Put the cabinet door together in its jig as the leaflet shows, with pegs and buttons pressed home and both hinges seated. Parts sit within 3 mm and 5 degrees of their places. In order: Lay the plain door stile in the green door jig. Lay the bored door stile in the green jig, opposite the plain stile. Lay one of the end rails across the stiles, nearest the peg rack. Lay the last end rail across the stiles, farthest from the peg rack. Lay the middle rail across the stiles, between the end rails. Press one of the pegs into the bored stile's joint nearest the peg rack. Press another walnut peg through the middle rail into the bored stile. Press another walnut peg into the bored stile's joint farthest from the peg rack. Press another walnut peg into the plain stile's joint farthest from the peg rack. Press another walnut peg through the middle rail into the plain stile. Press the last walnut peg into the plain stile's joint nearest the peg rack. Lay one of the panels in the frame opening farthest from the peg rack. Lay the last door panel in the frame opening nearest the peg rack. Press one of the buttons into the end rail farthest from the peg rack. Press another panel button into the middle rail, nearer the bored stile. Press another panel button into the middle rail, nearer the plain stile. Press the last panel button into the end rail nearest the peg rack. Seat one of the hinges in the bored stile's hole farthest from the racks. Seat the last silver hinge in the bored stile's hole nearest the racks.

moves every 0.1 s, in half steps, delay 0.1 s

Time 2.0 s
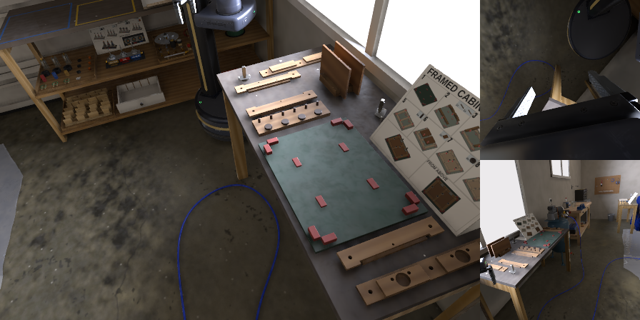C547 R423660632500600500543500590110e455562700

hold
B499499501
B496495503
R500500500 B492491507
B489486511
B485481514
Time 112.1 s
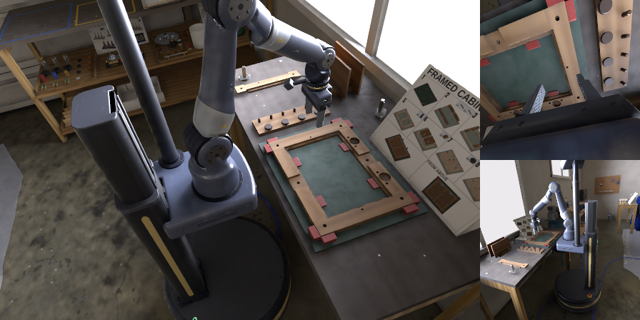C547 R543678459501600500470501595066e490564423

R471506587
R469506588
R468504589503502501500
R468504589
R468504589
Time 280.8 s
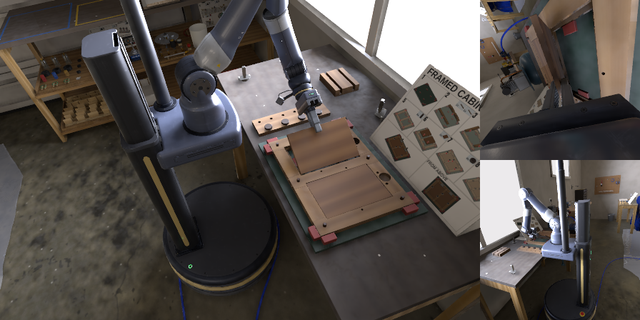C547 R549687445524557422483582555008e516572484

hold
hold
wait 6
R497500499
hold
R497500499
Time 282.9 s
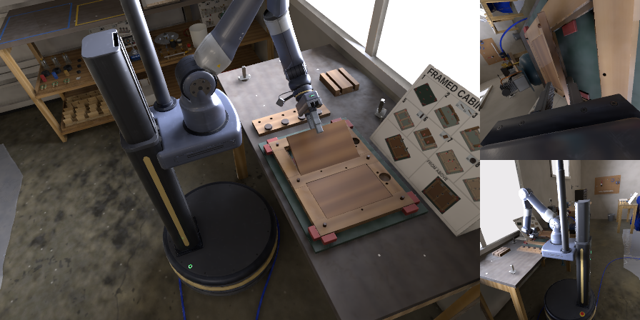C547 R549688444525557422483582554041e516572484

R500502500500500500540
R498502501500500500540
R498502501500500500540
R497502502
R498502501
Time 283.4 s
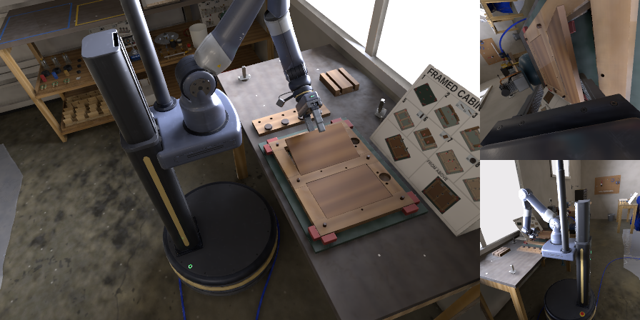C547 R549689444525557422483582554082e517573484

R497502499
R497504499
hold
R500502500
hold
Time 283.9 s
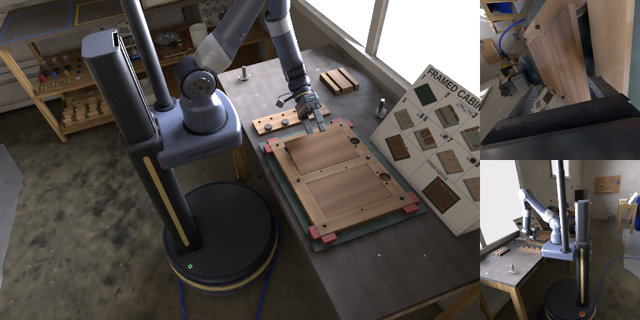C547 R549690445525557422483582554099e517574485

R498500501
R496500505
R495500507
R495500507
R495500507
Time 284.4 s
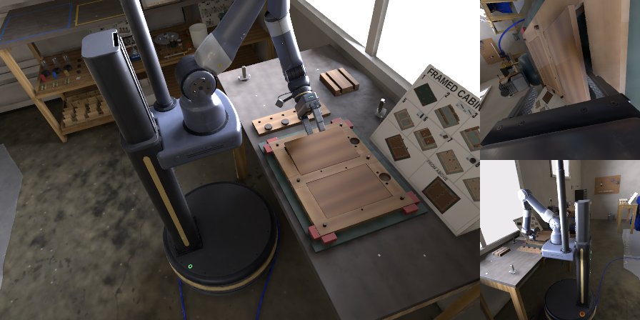C547 R548690446525557422483582554099e517574486

R494498510
R495498512
R497498511
R497500506
R497500504
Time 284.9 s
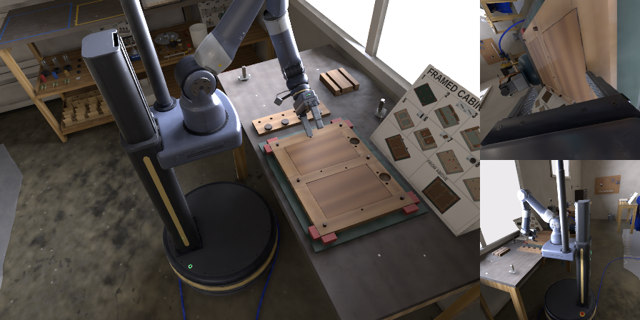C547 R547690449525557422483582554099e516574488

hold
hold
hold
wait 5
R495488512508500502460
R493476525516498505460
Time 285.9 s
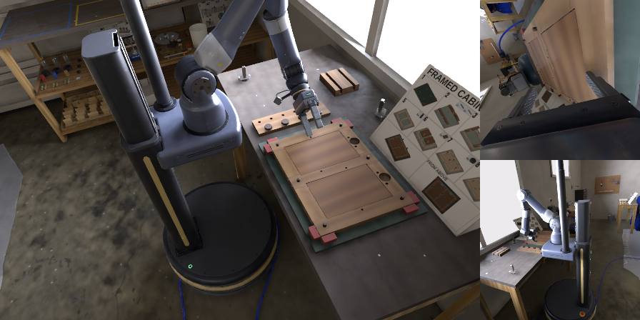C547 R547689450524559423482581556097e515572488

R496474537522498506460
R501482543525500509460
R508496543528500509467
R512506542531500510500
R513512539531500510500
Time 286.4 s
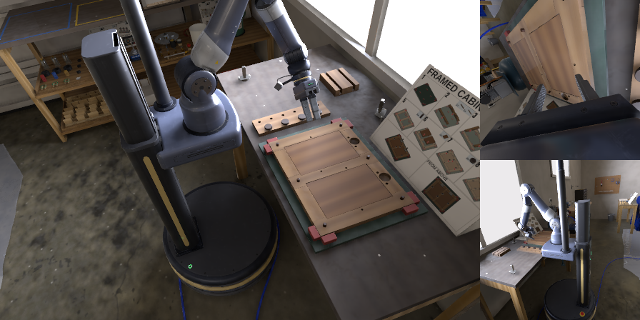C547 R548686462520577440476563574052e506563484

R514512541531500510500
R512514542531500510500
R513514543531500510500
R515512542530500508500
R515512542530500508500
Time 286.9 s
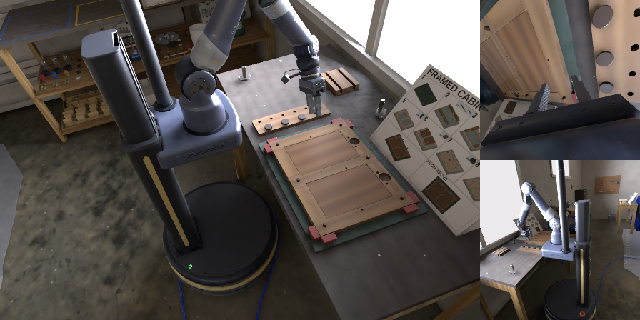C547 R552690473512593464472538588046e505562480

R513512543531500510500
R510512542529500511500
R511510544531500510500
R513510543530500508500
R513518543525500507500
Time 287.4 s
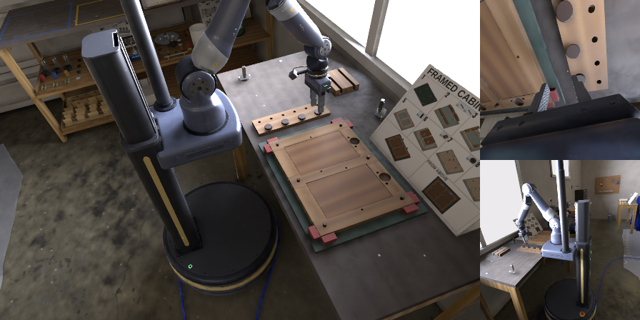C547 R556693485503600491470510595046e509564478

R513528543519500505500
R512532534511500503500
R508530523
R503518510
hold
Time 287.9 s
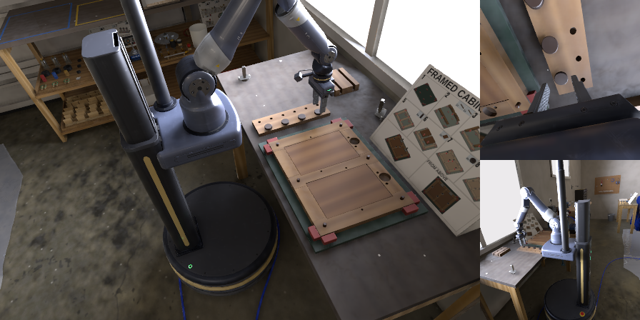C547 R558700494500600499469501595046e515570481

hold
hold
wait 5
R498504501
R498508501
R498514501
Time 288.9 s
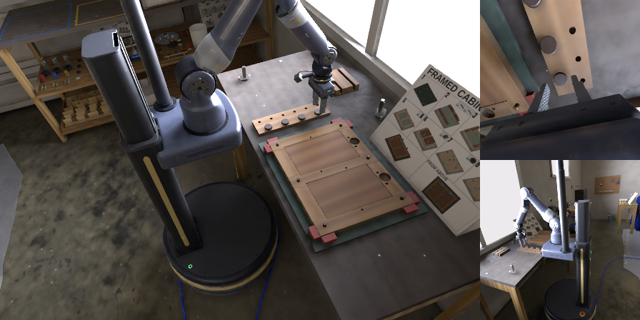C547 R558702494500600499470501595046e516571481

R500516500
R500514500503500501500
R497514499
R497512499
R498508501
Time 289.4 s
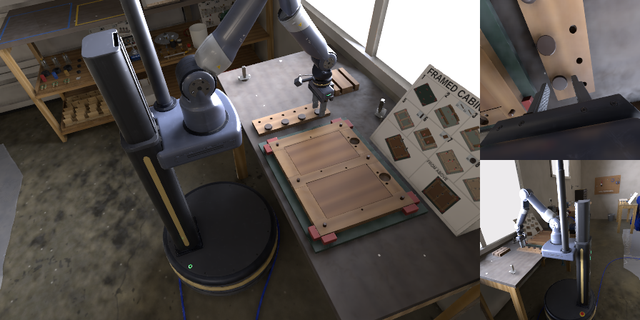C547 R558706494500600501470499595046e518574481

hold
R499500498
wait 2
R499498498500500500460
R497498499500500500460
R497498499500500500460
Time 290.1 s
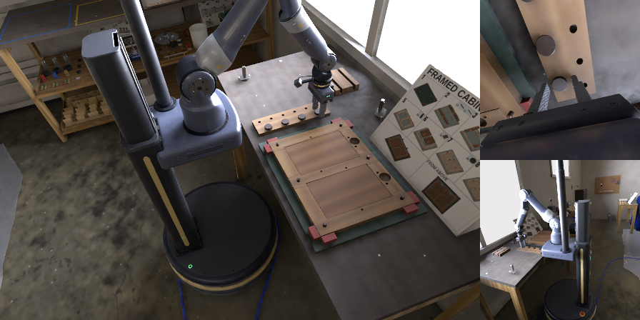C547 R558706494500600501470500595032e518574481

R499500498500500500464
hold
hold
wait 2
R499490498
R499482498
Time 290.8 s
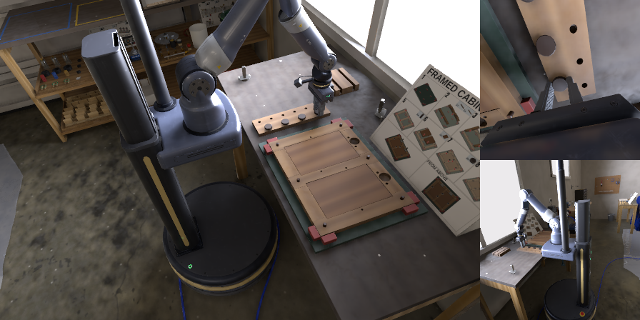C547 R558706494500600500470500595028e518573481

R499472498
R499464498
R499456494
R499454482
R502460455
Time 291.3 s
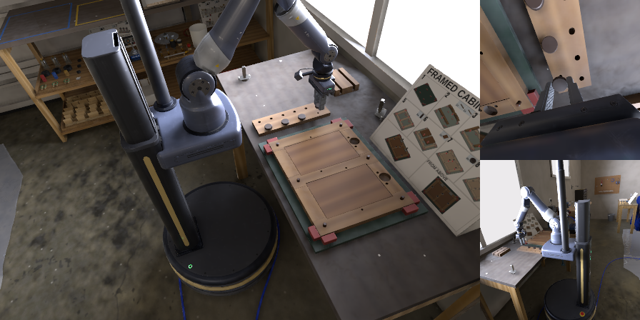C547 R559695491500600501469500595028e512567479

R504470426498500501500
R506484409
R510492403
R510498403
R508500408
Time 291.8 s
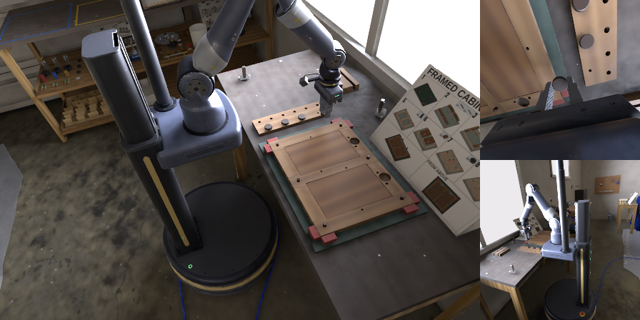C547 R561692466500600500469500595028e511564465

R506502409
R507502407
R510500407
R510498407
R510498407499500498500
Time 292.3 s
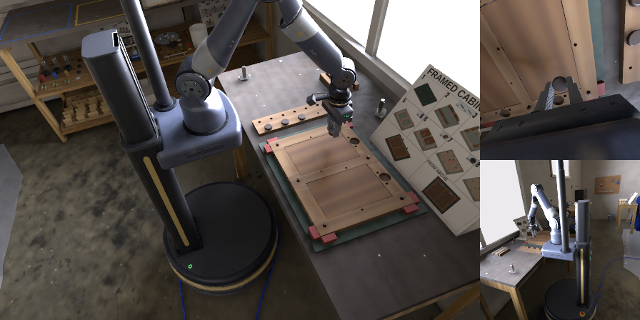C547 R563692444500600500469500595028e513566452

R509500410
R510500407
R512500406
R512500406
R511500409
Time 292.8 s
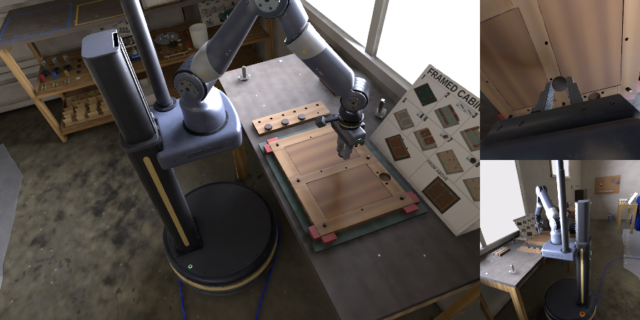C547 R566692418500600500469500595028e513570439

R511500409
R512498406
R510498407
R510500407
R510506407
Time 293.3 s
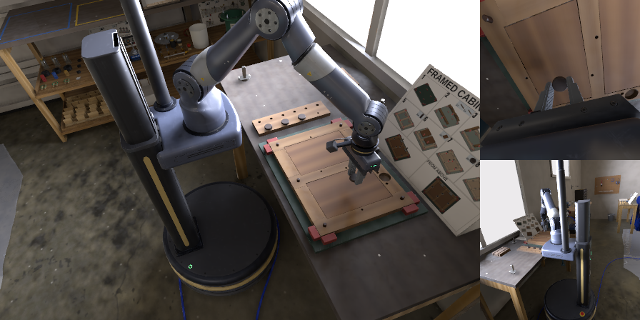C547 R569692393500600500469500595028e514577425

R510512412
R508518433
R504518459
R501510481
R500502496
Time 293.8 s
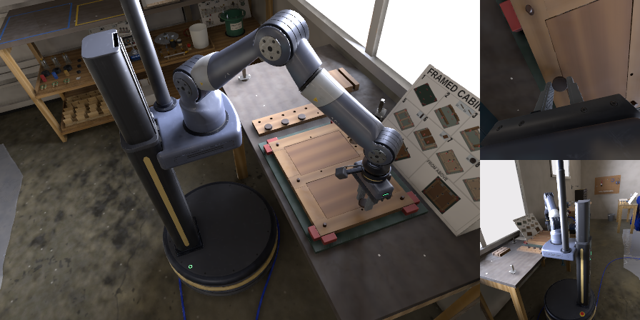C547 R571696377500600500469500595028e516586417

hold
hold
R498498501
hold
hold
R499498503
hold
hold
R498498501
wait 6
R498500501
R497502502
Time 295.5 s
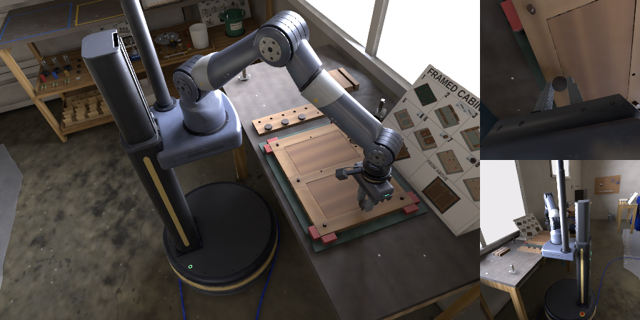C547 R571696378500600500469500595028e516586417

R497504502
R498504501
R498504501
R498504501
R498504501
